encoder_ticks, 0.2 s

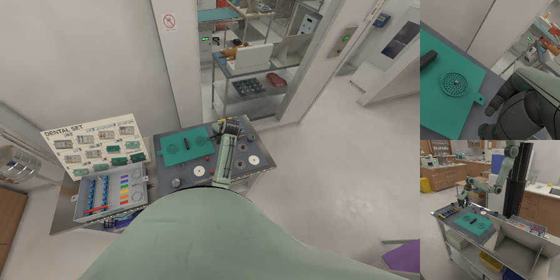R joints 18 14 104 14 -87 -22, 616 -109 951, -5 0 -100, 99 13 -6, 6, tips 20 38 148, 21 74 150, 8 52 89, -13 48 80. Torso joints 730. Base. Camera 102 -8 1699, 57 -6 -82, -11 -99 0
2257,2206,3236,2208,1055,1794,6,20,38,148,21,74,150,8,52,89,-13,48,80,730,0,0,2048

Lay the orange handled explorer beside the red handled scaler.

2312,2250,3167,2241,1083,1736,6,19,38,148,21,74,150,7,53,89,-13,48,80,730,0,0,2048
